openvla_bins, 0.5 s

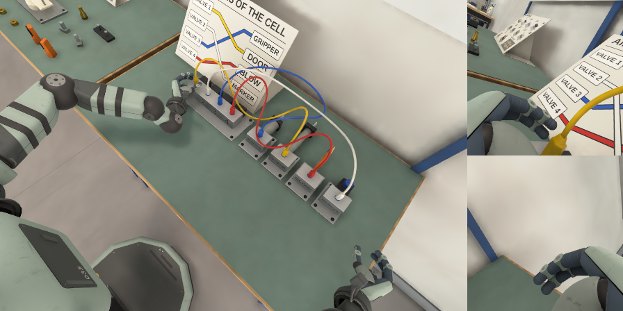R 296 218 556, 18 -59 79, 94 33 4, 30, tips 12 18 104, 20 61 105, 5 61 105, -8 34 56. L -135 -259 867, 68 -50 53, 70 66 -27, 30, tips 13 -18 104, 20 -61 106, 5 -61 105, -8 -34 55. Base. Camera 738, 7 -45 -89

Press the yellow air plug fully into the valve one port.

129 129 126 128 128 127 95 128 128 128 128 128 128 128 128 128 128 128 128 128 127 129 128 128 128 96 128 128 128 128 128 128 128 128 128 128 128 128 128 128 128
